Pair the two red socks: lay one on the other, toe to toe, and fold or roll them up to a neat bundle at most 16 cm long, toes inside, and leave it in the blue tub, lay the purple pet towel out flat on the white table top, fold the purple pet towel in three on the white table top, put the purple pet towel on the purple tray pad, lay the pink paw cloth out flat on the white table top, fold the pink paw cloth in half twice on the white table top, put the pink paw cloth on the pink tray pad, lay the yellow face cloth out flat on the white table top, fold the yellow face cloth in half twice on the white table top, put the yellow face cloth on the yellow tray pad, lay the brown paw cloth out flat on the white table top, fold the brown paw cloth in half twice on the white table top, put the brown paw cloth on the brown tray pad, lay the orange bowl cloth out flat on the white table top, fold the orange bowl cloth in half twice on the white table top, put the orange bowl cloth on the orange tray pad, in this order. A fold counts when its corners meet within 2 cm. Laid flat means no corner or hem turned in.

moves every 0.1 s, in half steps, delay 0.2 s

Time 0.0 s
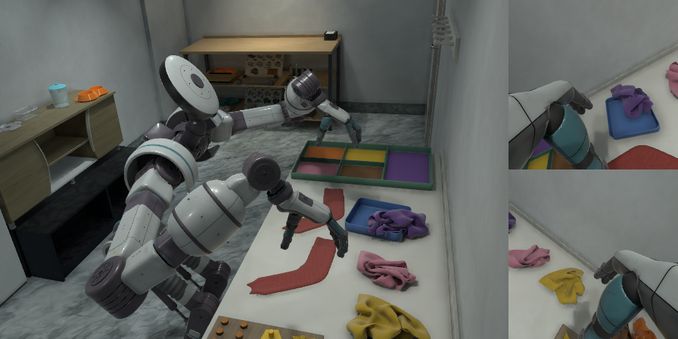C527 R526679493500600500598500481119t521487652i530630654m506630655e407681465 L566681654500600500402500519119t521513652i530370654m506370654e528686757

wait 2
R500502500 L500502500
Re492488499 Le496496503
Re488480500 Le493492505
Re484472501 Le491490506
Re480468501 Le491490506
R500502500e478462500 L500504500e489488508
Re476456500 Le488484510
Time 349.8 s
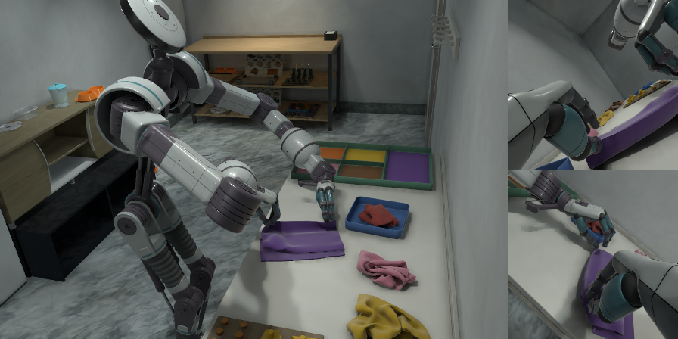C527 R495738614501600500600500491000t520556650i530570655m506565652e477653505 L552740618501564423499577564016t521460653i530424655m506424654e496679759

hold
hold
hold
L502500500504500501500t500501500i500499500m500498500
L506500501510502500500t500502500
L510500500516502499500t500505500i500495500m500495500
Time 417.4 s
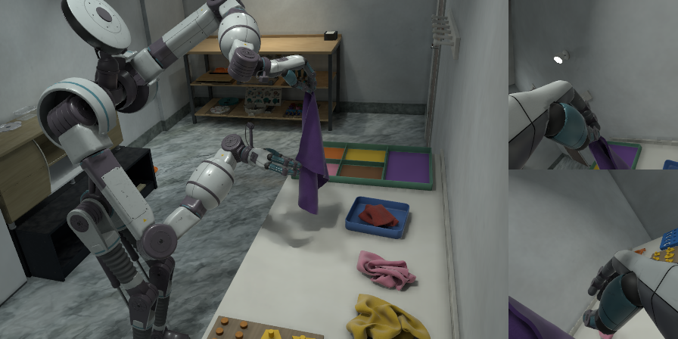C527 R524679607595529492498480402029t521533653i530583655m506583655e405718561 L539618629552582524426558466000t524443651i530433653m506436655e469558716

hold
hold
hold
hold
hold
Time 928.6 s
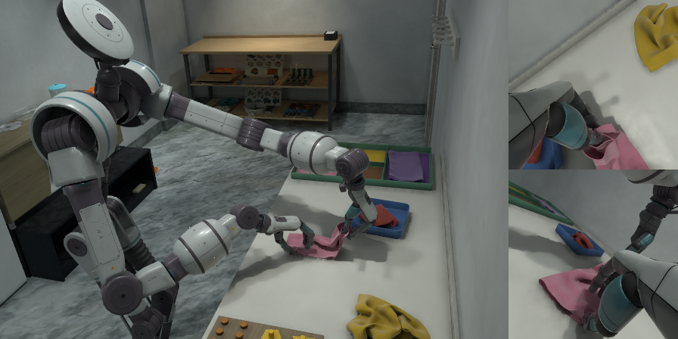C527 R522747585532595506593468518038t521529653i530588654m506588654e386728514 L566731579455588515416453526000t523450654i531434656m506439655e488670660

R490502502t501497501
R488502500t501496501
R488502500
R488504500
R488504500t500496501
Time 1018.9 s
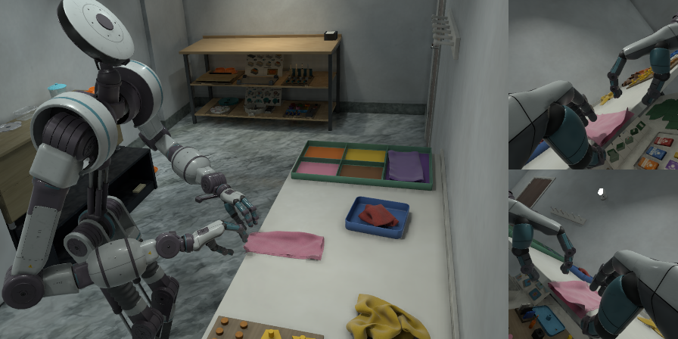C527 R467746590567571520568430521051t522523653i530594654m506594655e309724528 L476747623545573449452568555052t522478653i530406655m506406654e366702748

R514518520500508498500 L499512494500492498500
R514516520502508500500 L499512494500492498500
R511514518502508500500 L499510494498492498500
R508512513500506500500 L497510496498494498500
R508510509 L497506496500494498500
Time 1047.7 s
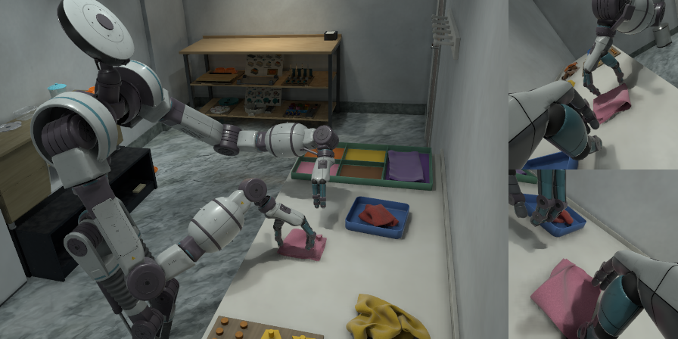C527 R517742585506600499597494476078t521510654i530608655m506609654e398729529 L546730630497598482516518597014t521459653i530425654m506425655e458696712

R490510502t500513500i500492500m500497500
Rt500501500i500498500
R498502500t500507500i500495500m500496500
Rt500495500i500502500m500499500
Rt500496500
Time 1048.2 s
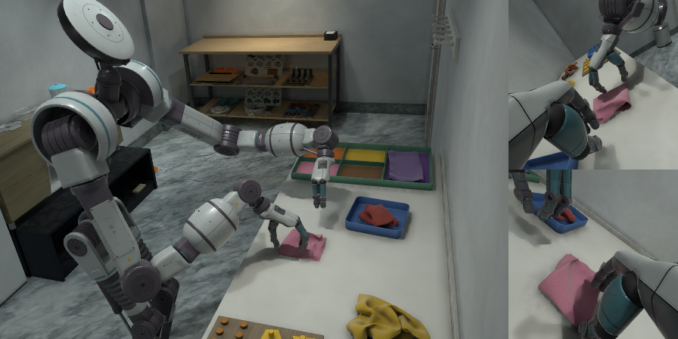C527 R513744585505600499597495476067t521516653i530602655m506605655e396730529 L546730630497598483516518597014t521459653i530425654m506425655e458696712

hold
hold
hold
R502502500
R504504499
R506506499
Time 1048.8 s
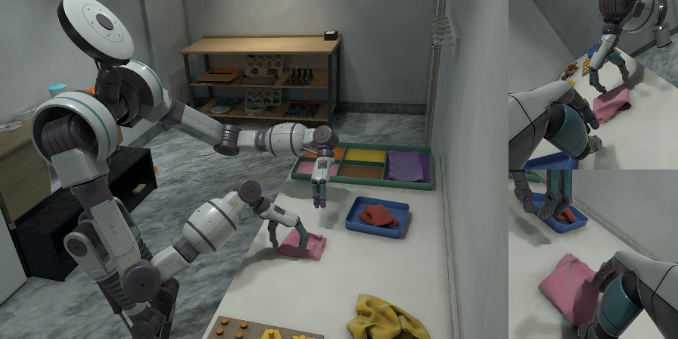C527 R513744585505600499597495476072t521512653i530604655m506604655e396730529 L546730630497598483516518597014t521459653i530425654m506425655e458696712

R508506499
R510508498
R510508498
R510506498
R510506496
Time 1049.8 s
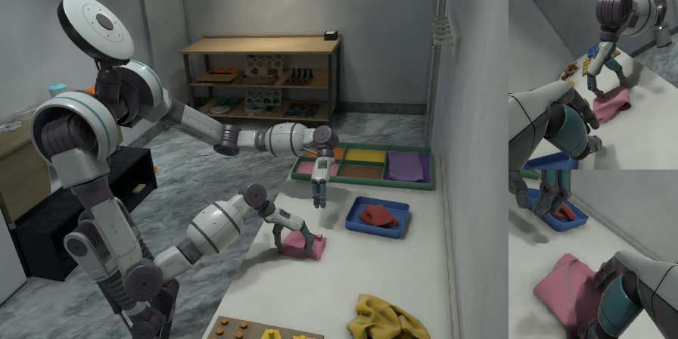C527 R518748584505600499597495476072t521512653i530604655m506604655e398729530 L546730630497598483516518597014t521459653i530425654m506425655e458696712

R510504498
R508504499
R506504499
hold
hold
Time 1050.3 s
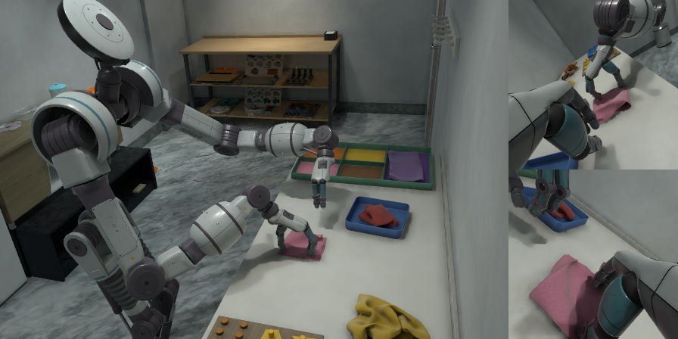C527 R521749584505600499597495476072t521512653i530604655m506604655e400729530 L546730630497598483516518597014t521459653i530425654m506425655e458696712

hold
R502502500t500498500i500502500m500502500
R504502499e505496495
Rt501498500i500502500
R502502498500500500500t501498500i500502500m500502500
R502502500t501497500i500503500m500503500
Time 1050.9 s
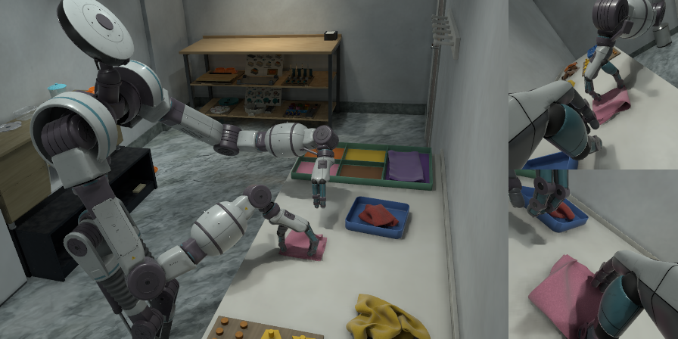C527 R521749584505600499597495476076t521509653i530606655m506606655e400728529 L546730630497598483516518597014t521459653i530425654m506425655e457695712

R504500499i500502500
R502502500500500500500
R502502500t500497500i500502500m500502500
R502500500t500496500m500502500
R504500499
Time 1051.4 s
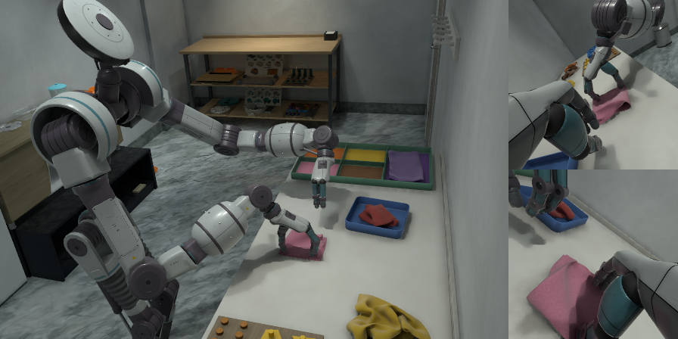C527 R522749584504600499597496476081t522507653i530608655m506609655e401728529 L546730630497598483516518597014t521459653i529425654m506425655e457696711

hold
Rt500496500i500503500m500502500
R502502500
R504502499500500500500m500502500
hold
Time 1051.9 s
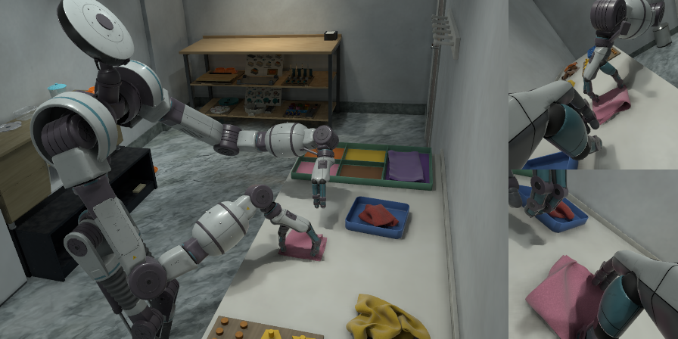C527 R523749583504600499597496476088t521503653i530612655m506611654e401728530 L546730630497598483516518597014t521459653i529425654m506425655e457696712

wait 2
Rt500505500i500497500m500498500
Rt501510501i500494500m500496500
Rt501513501i500493501m500495500
Rt500509500i500495500m500496500
Rt500504500i500498500
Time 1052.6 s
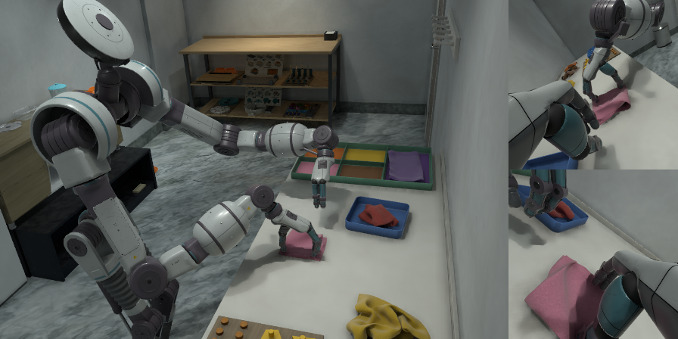C527 R523749583504600499597496476082t521507654i530608655m506609654e402728530 L546730630497598483516518597014t521459653i530425654m506425655e457696712

Rm500498500
Ri500499500m500497500
Rt500499500i500500499
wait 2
Rm500499500
hold
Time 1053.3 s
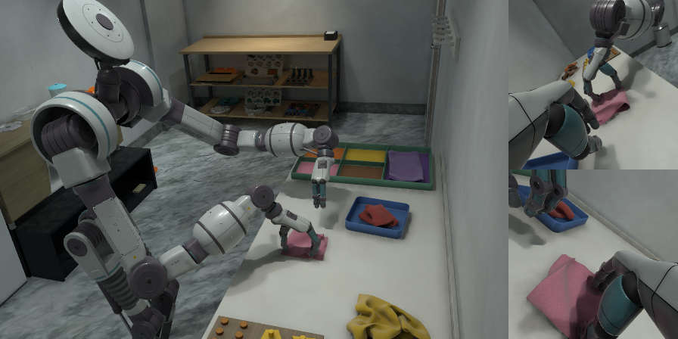C527 R523749583504600499597496476072t522512654i530605654m506603655e402728530 L546730630497598483516518597014t521459653i530425654m506425655e457696712

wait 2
Rt500497500i500502501m500503500
Rt500492500i500507501m500508500
R500500500t500490499i500509500m500511500
Rt500490500i500508500m500509500
Rt500492499
Rt500494500
Rt500496499
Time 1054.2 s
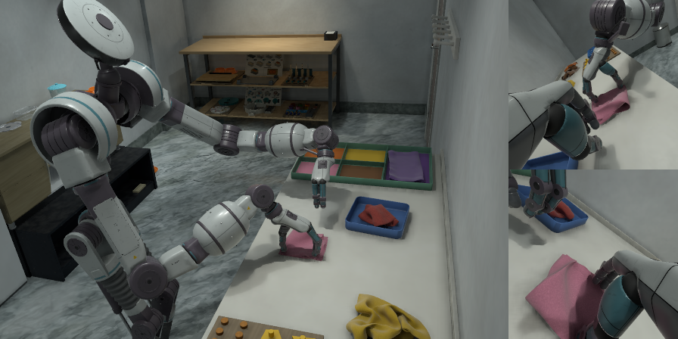C527 R523749583504600499597496476094t521501654i530615655m506615655e402728530 L546730630497598483516518597014t521459653i530425654m506425655e457696712

hold
Rt501500500
Rt500507501i500496500m500497500
Rt500513502i500493501m500496500
hold
Rt500506500i500497500m500497500
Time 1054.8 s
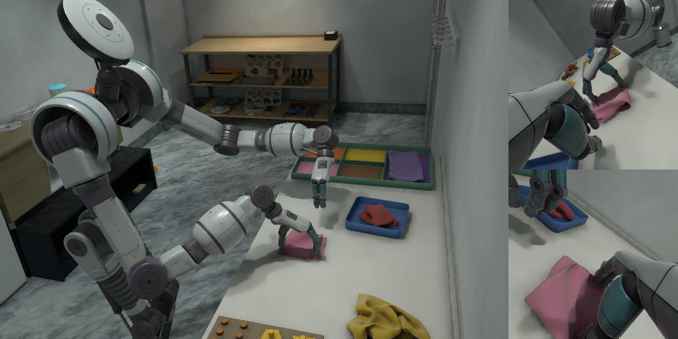C527 R523749583504600499597496476093t521501653i530614655m506614655e402728530 L546730630497598483516518597014t521459653i530425654m506425655e457696711

Rt500500499i500501500m500499500
Rt500498499i500502499
Rt500499500i500500499m500499500
Rm500498500
hold
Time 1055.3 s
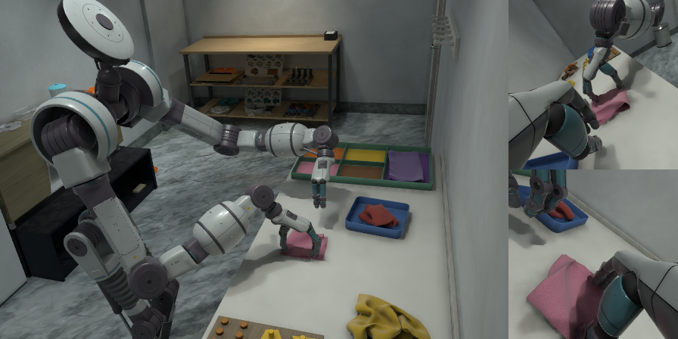C527 R523749583504600499597496476082t521507654i530610655m506610655e402728530 L546730630497598483516518597014t521459653i530425654m506425655e457696712

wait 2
Rt500499499
hold
Rm500499500
Rt500501500i500499500m500498500
hold
R500500500500500498500m500498500
Ri500499500
R500498500499500496500
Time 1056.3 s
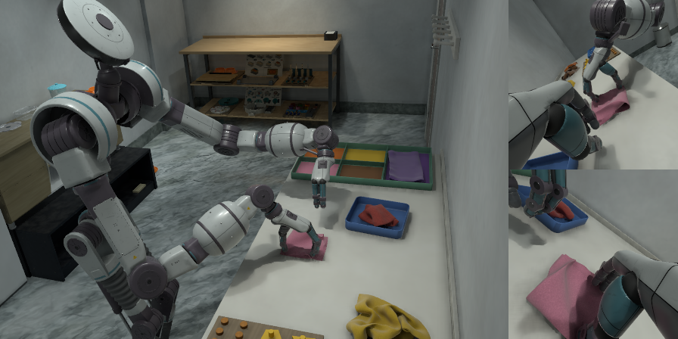C527 R523749583505600499597495476080t521508653i530608654m506607655e401728530 L546730630497598483516518597014t521459653i530425654m506425655e457696712

R500498500
R498500500499500496500t500501500
R498498500499500496500
R498498500499500496500i500499500m500499500
R500498500499500496500
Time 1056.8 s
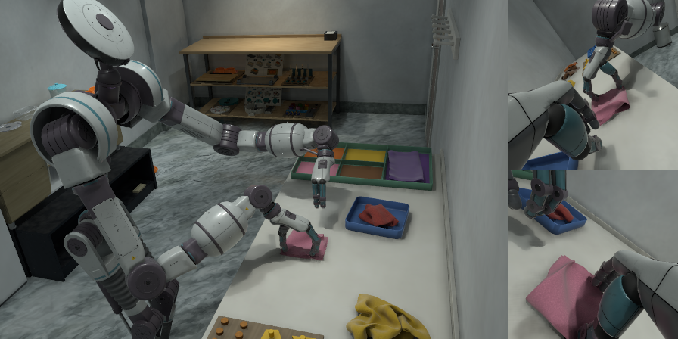C527 R523748583507600498597493476079t521508653i530608654m506607655e401728529 L546730630497598483516518597014t521459653i530425654m506425655e457696712

R498500500497500494500t500501500
R498498500497500492500
R496496501498500488500
R496492501498500486500i500499500m500499500
R496488501498500490500t500501500
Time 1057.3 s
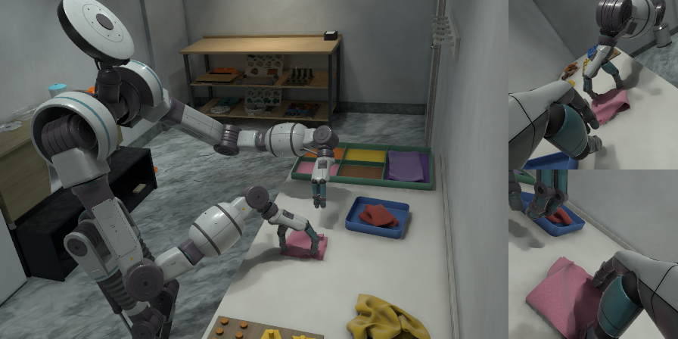C527 R523747583514599497596486476078t521509653i530607654m506606655e398729528 L546730630497598482516518597014t521459653i530425654m506425655e457696712

R498482500499500494500t500499500i500501500m500502500
R500474500t500496500i500505500m500506500
R500464500t500492500i500508500m500509500e516494497
R500452498i500507500m500508500
R499446494
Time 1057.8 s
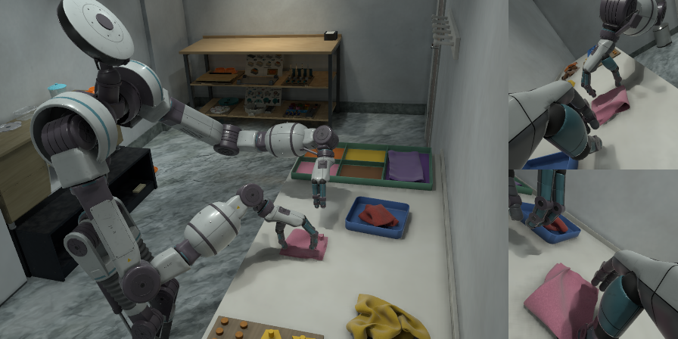C527 R522742583519598496595480476082t521507653i530609654m506609655e396730528 L546730630497598483516518597014t521459653i530425654m506425655e457696712

R498450490
R498462490
R499480494
hold
hold
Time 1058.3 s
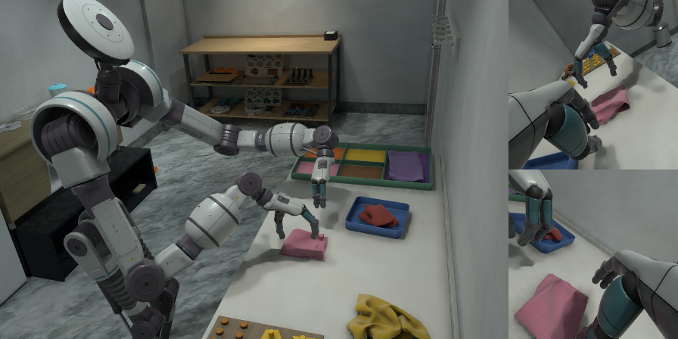C527 R522731582519598496595480476094t521501653i530615654m506615655e400728527 L546730630497598483516518597014t521459653i530425654m506425655e457696712

R510502498500500502500t500502500i500498500m500499500
R518506497501502506500t500505501i500497501
R526514497502502510500t501515501i500491501m500495500
R530520499502502514500t500503500i500497500m500498500e536486506
R532524498505502515500t500501499i500496499m500495499e543478492
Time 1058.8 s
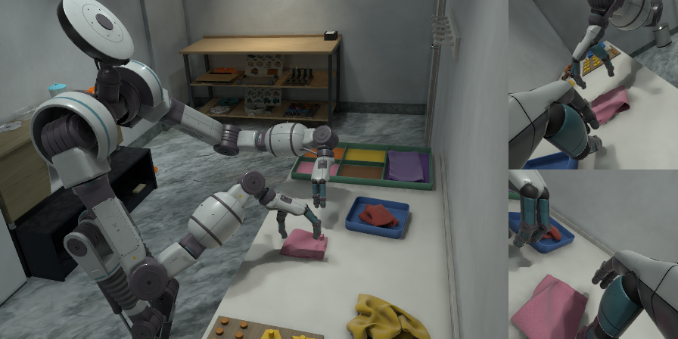C527 R524731581516599496595483475089t521504654i530613655m506614655e402727528 L546730630497598483516518597014t521459653i530425654m506425655e458696712

R530526497505502515500t500500499i500498499m500494499e548472482
R524534496505502515500t500506500i500494500m500491500
R518534499505502515500t500510500i500494500m500490500e527486503
R513534502504502513500t500510500i500492500m500489500e525484492
R508532501504502510500t500503500i500495500m500495500e523480478
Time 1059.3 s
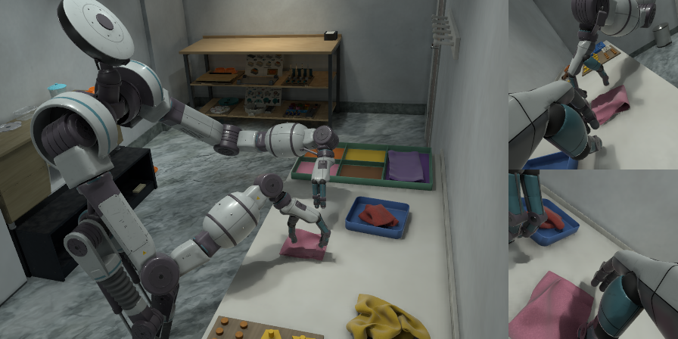C527 R531740581501600500596499473070t522513653i530604655m506603654e414722527 L546731630497598483516518597014t521459653i530425654m506425655e457696711

R502530498t500502500i500495500m500496500
R500524498500500502500i500499500m499500500
R500516498t500509499i500494500m500497500
R500510500t499500500i500499500m500499500
R500506500t500501500i500499500
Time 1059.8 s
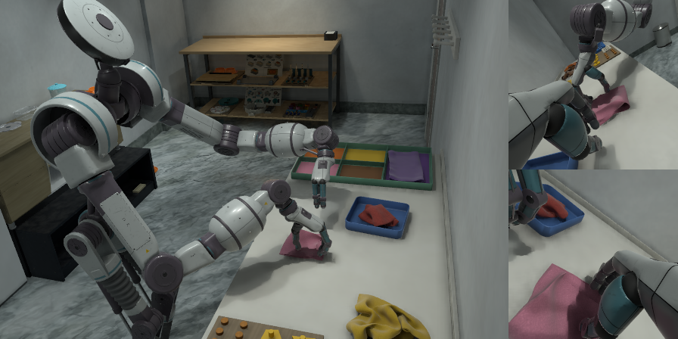C527 R532747581496600501596505472057t522520653i530597655m506596654e416720525 L546730630497598483516518597014t521459653i530425654m506425655e457696711

R500506500i500501500
R500504500
R500504500i500499500
hold
R500502500
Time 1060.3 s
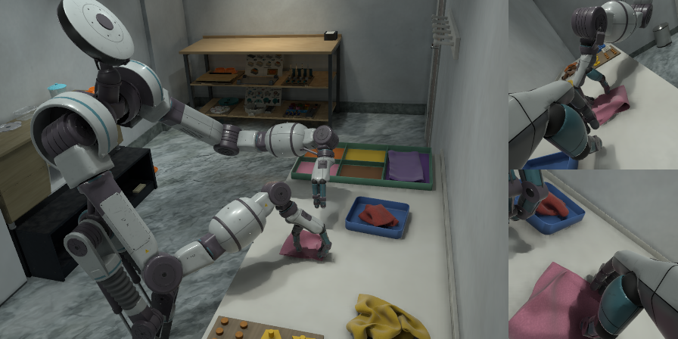C527 R532748581496600501596504472054t521521653i530596655m506595654e415720525 L546730630497598483516518597014t521459653i530425654m506425655e457696711

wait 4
Rt500505500i500497500m500499500
Rt500501500i500499500
Rt500503500i500498500
R502500500500500502500t501512498i500492499m500496499
Rt500502500i500498500m500498500
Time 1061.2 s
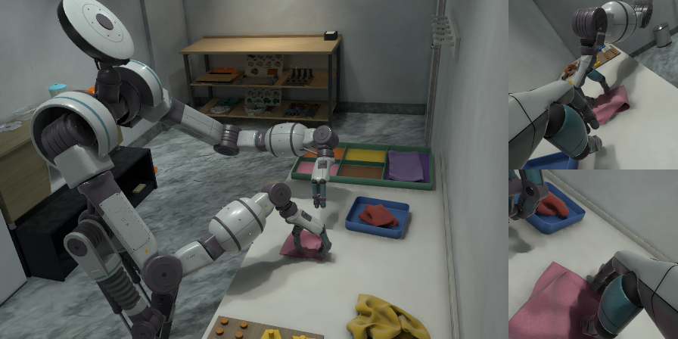C527 R532748581496600501596504472051t522523653i530593655m506595654e415720525 L546730630497598483516518597014t521459653i530425654m506425655e457696712

R504500499t500505499i500496499m500498500
Rt500508499i500494499m500496500
Rt499498501i500500501m500498501
R502500500t500499500i500500501
R504500499t500505500i500496500m500497500
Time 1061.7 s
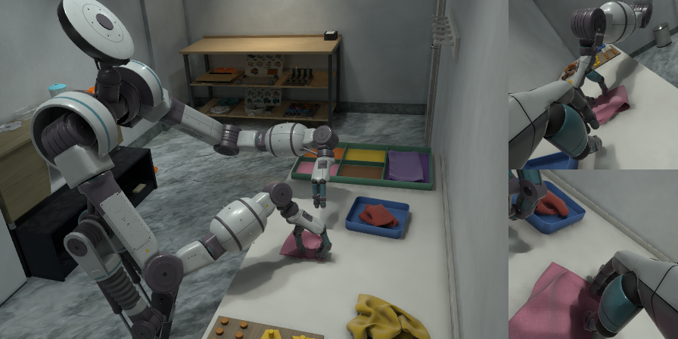C527 R533749581495600501596505472034t522533652i530586654m506590654e416720525 L546730630497598483516518597014t521459653i530425654m506425655e457696712

Rt501512498i500492498m500496499
R502500500m500496499
R502500500t500504499m500497499
R504498499502500502500t499498501i500500501m500498500
Rt499496501i500502501
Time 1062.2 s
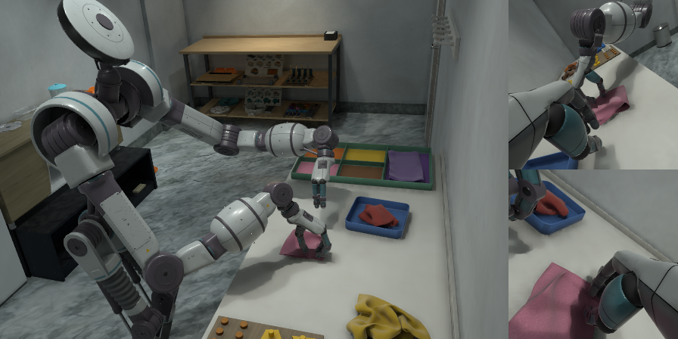C527 R533749581495600501596505472022t522541651i530580653m506586654e416720525 L546730630497598483516518597014t521459653i530425654m506425655e457696712

R502500500t499489502i500507502m500502501
R502502500
hold
hold
Ri500502500
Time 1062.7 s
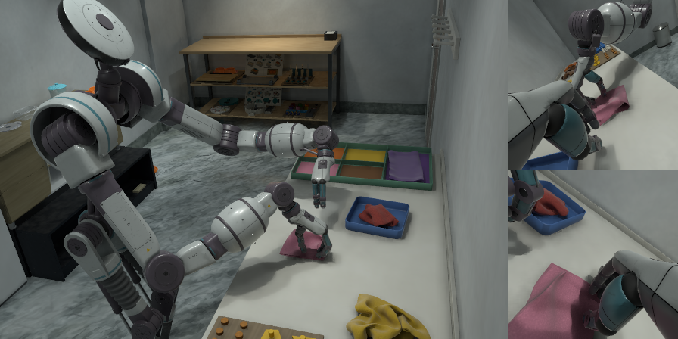C527 R534749580494600502596506472035t521531653i530586655m506587654e417719525 L546730630497598483516518597014t521459653i530425654m506425655e457696712

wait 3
R502500500t500502500i500499500m500498500
Rt500504500i500498500m500499500
R502500500t500501500
R502500500t500504499i500497499m500499499
R502500500t501510498i500493499m500496499
R502500500t502517496i500489498m500494499
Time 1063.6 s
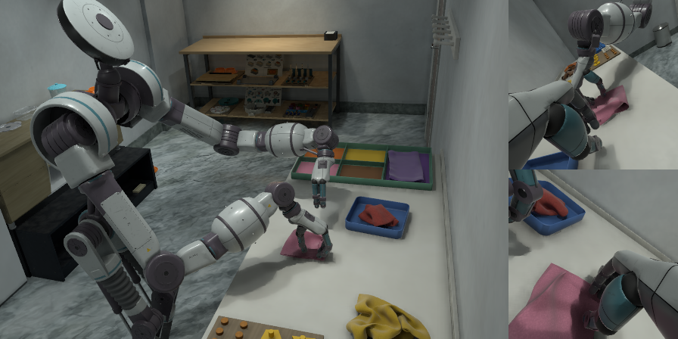C527 R534748580494600502596506472034t521532653i530585655m506586654e417719525 L546730630497598483516518597014t521459653i530425654m506425655e457696712

R502500500t502517496i500490498m500494499
R504500499t501514496i500491497m500494499
Rt498488503i500506502m500501501
R502500500
R502500500
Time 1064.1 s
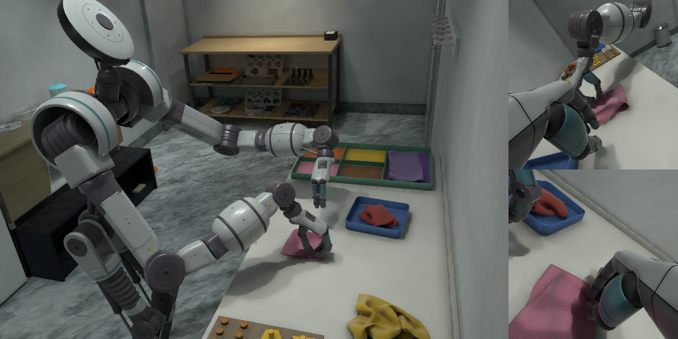C527 R535748580494600502596506472006t523550649i530573652m506579653e417719526 L546730630497598483516518597014t521459653i530425654m506425655e457696712

R502500500500500502500t500496502i500500501m500500501
R502500498t501503500i500498500
R502500498t501509498i500495498m500498499
R502500500t501512497i500493498m500496499
R502500500t500506499i500496499m500498499
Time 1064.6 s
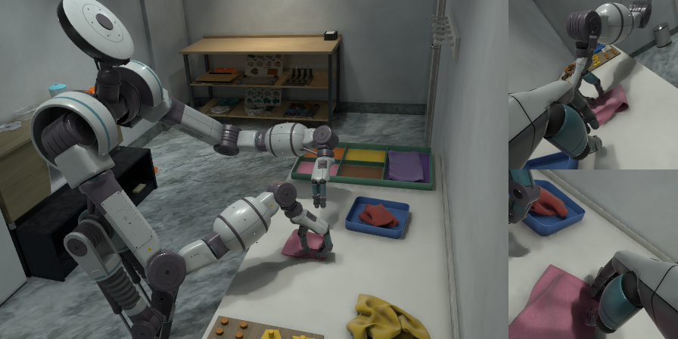C527 R535748580493600502596507472024t521536653i530579655m506581655e418719526 L546730630497598483516518597014t521459653i530425654m506425655e457695712

R502500500t499494502i500503502m500500501e507496495
R502502500500500502500t499491502i500505502
Ri500504501
R504498499i500502500
hold
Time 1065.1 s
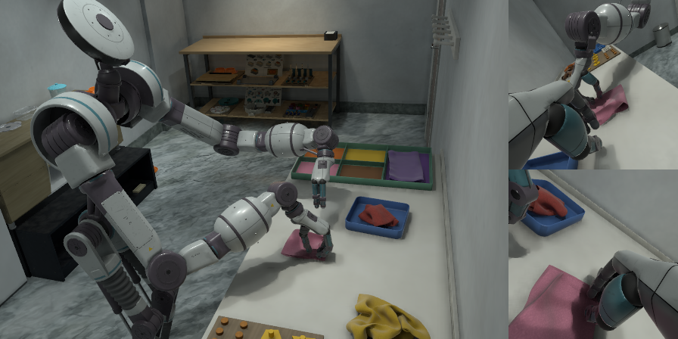C527 R536749580492600502596508472020t521538653i530578655m506579655e419718525 L546730630497598483516518597014t521459653i529425654m506425655e458696712

hold
hold
R500496500t500499500i500501500m500501500
R500492500m500502500
R500488500t500495500i500505500m500505500
R500488500t500498500i500501500m500501500
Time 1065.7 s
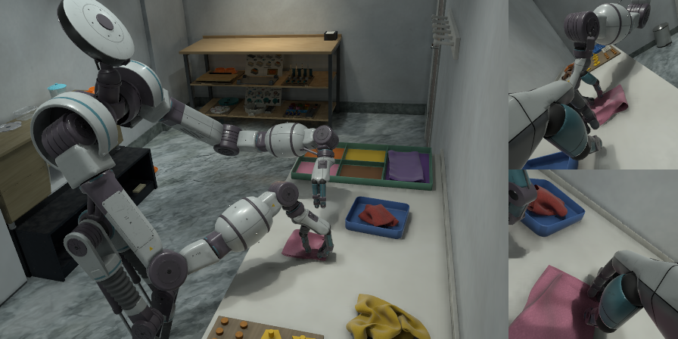C527 R536748580492600502596508472023t521537653i530579655m506579655e420718525 L546730630497598483516518597014t521459653i530425654m506425655e458696712

R500490500t500496500i500504500m500504500
R498494500t500499500i500501500m500501500
R494498501t501495500i500505500m500505500
R490502502t501493500i500507500m500507500
R492504501t500490500i500510500m500510500
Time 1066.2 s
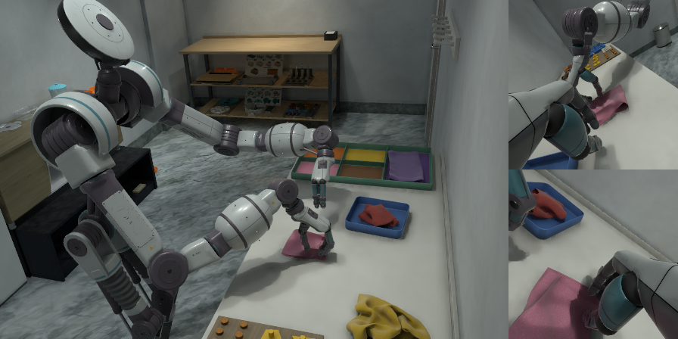C527 R536745580492600502596508472031t521533653i530583655m506584655e420718525 L546730630497598483516518597014t521459653i529425654m506425655e458696712

R496506501t500492500
R500508500
R500508500
R500506502
R500506502
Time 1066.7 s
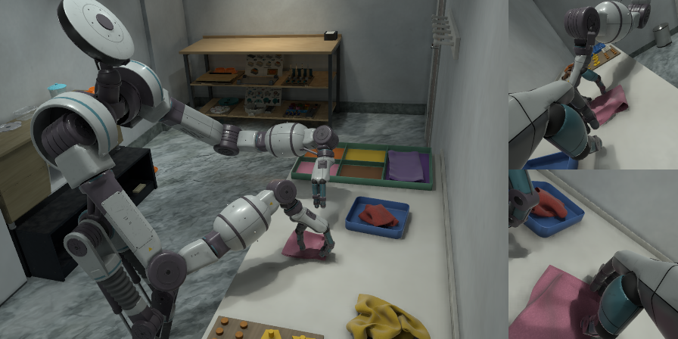C527 R535747580492600502596508472052t521522653i530594655m506594655e419718525 L546730630497598483516518597014t521459653i530425654m506425655e458696712

R500506500
R500506500
R500504500
R498504500
hold
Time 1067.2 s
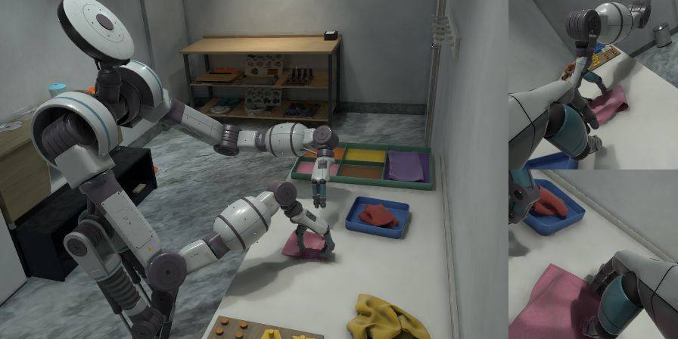C527 R535748580492600502596508472052t521522653i530594655m506594655e419719525 L546730630497598483516518597014t521459653i530425654m506425655e458696712

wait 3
R500502500
hold
hold
Rt500503500i500499500m500499500
Rt500506499i500496499m500498499
Rt500502500i500499500m500499500
R502502500i500499500m500499500
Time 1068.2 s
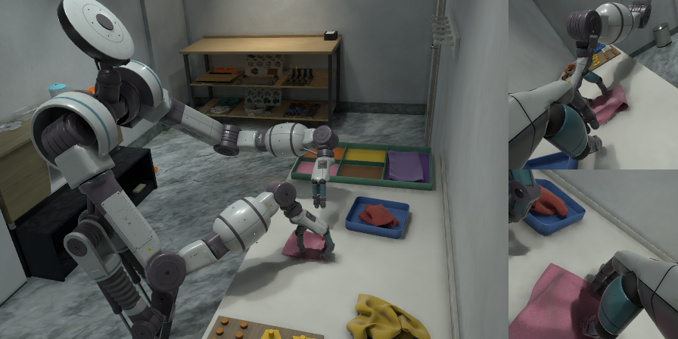C527 R535748580493600502596508472049t521524653i530593655m506594655e418719525 L546730630497598483516518597014t521459653i530425654m506425655e458696712

Rt500500501i500498500m500498500
R502502500t500505500i500497500
R502502498t500501500i500499500m500499500
R502502498t500504499i500497500m500499500
R502502500t501509498i500493499m500496499
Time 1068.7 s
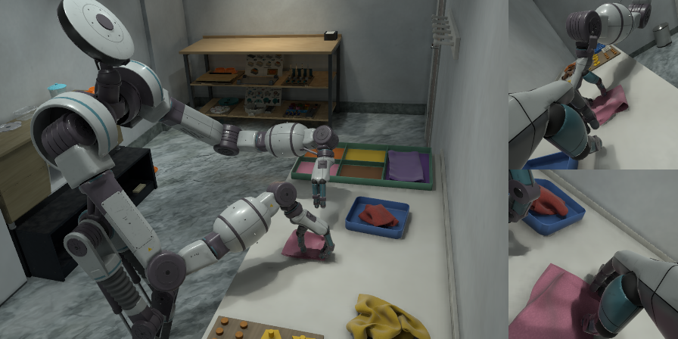C527 R535749580493600502596508472043t521527653i530591654m506591654e418719525 L546730630497598483516518597014t521459653i530425654m506425655e458696712

R504502499t500501500i500498500m500498500
R504502499500500502500t500504500i500497500m500498500
Rt499495501i500502501m500500501
R502500500t500499501i500500501m500498501
R502500500t500505499i500496499m500498499
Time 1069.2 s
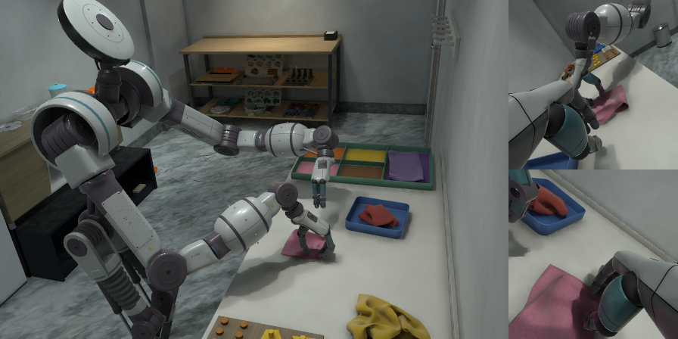C527 R536749580492600503596508473035t522532653i530586654m506588654e419718525 L546730630497598483516518597014t521459653i530425654m506425655e458696712

R504502499t501515497i500491498m500495499
R504502499500500502500t501516497i500490498m500495499
Rt500507499i500495500m500497500
R502498500t500499500i500500501
Rt499485503i500509502m500504501
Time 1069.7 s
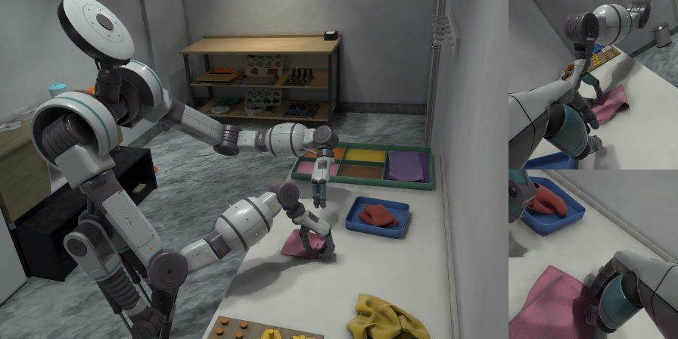C527 R536749580491600503596509473015t522544650i530577653m506583653e420718526 L546730630497598483516518597014t521459653i530425654m506425655e458696712

R502500500i500510501
Ri500509501
Ri500506500
Rt500499500i500505501
hold
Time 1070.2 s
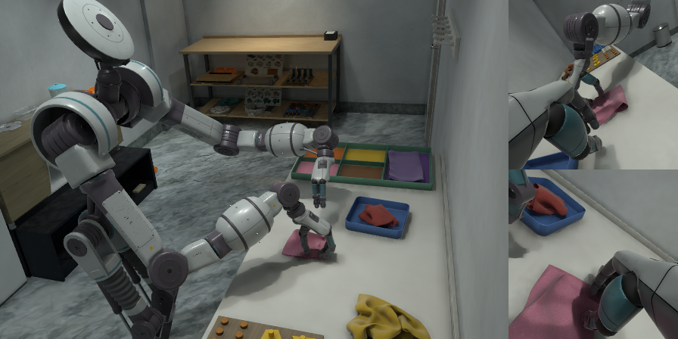C527 R536749580491600503596509473036t521530653i530586654m506586654e420718526 L546730630497598483516518597014t521459653i530425654m506425655e458696712

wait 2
R500504500499500496500i500502500
R498504500497500494500i500501500
R498504500497500494500
R500502500500500498500
Ri500500501
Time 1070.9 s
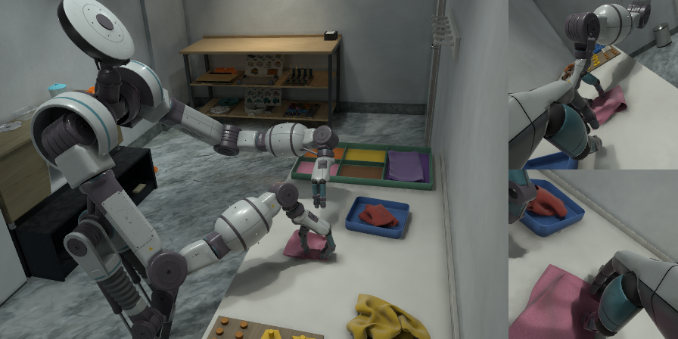C527 R536749580494600502596506473037t521530653i530588655m506586654e419719525 L546730630497598483516518597014t521459653i529425654m506425655e458696712

hold
Ri501500500
Ri500498500
Rt501508499i500493499m500498500
Rt501515497i500489498m500495499
Rt501519495i500487496m500494498
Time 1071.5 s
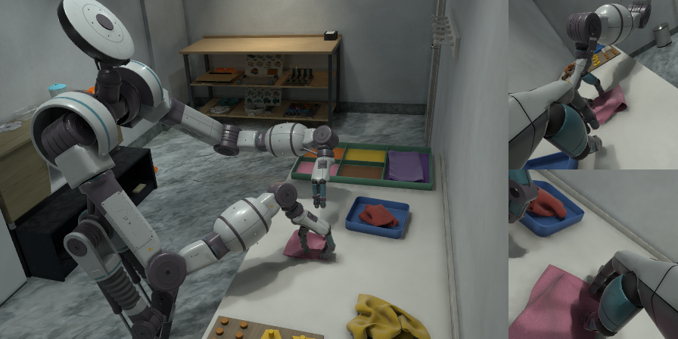C527 R537749580495600502596505472035t521531653i530585655m506586654e419719525 L546730630497598483516518597014t521459653i530425654m506425655e458696712

Rt501511498i500492498m500495499
R500500500t500501500i500499500m500498500
R502500500t500496502
Rt499495501i500502501m500499500
R502500500t499496501i500502501m500499500
